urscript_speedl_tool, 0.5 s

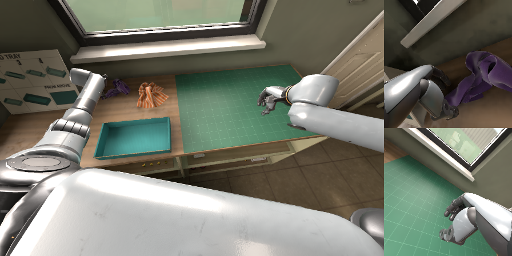R 301 428 345, 1 100 0, 8 0 100, 31, tips 17 23 124, 26 71 124, 6 70 125, -15 71 121. L -563 589 592, -1 100 1, 60 1 -80, 54, tips 17 -12 123, 27 -82 125, 6 -82 124, -16 -82 121. Base. Head 10 60. Camera 1421, 0 87 50, 100 0 0

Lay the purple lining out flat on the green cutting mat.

speedl(in_tool([0.000, 0.000, 0.000, 0.00, 0.00, 0.00]), a=5) # right
rq_move(174) # right
set_thumb([0.000, 0.000, 0.000]) # right
set_index([0.000, 0.000, 0.000]) # right
set_middle([0.000, 0.000, 0.000]) # right
set_ring([0.000, 0.000, 0.000]) # right
speedl(in_tool([0.001, -0.001, 0.015, -0.01, 0.01, -0.04]), a=5) # left
rq_move(113) # left
set_thumb([0.000, 0.000, 0.000]) # left
set_index([0.000, 0.000, 0.000]) # left
set_middle([0.000, 0.000, 0.000]) # left
set_ring([0.000, 0.000, 0.000]) # left
set_base([0.000, 0.000, 0.000])
set_head([0.00, 0.00])
